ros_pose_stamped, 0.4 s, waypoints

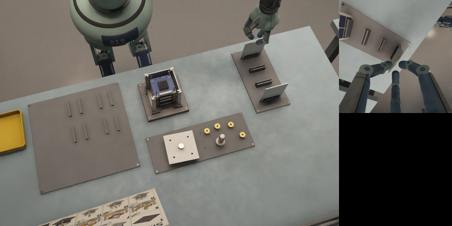R 311 444 125, 0 -1 -100, -100 2 0, 17, tips 0 -17 146, 14 9 147, -14 8 147. Base. Camera 934 -64 1136, -39 12 -91, 29 96 0
pose: {position: {x: 0.3108, y: 0.4439, z: 0.1255}, orientation: {x: 0.699, y: -0.715, z: 0.002, w: 0.002}}
gripper: {position: 0.0170}
thumb: {thumb_x: 0.0000, thumb_y: -0.0165, thumb_z: 0.1465}
index: {index_x: 0.0143, index_y: 0.0087, index_z: 0.1469}
middle: {middle_x: -0.0140, middle_y: 0.0084, middle_z: 0.1466}
base: {forward: 0.0000, left: 0.0000, turn_left: 0.000}

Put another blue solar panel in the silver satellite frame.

pose: {position: {x: 0.3110, y: 0.4462, z: 0.1248}, orientation: {x: 0.704, y: -0.710, z: 0.001, w: 0.001}}
gripper: {position: 0.0169}
index: {index_x: 0.0145, index_y: 0.0087, index_z: 0.1461}
middle: {middle_x: -0.0139, middle_y: 0.0084, middle_z: 0.1467}
base: {forward: -0.0001, left: 0.0001, turn_left: 0.000}
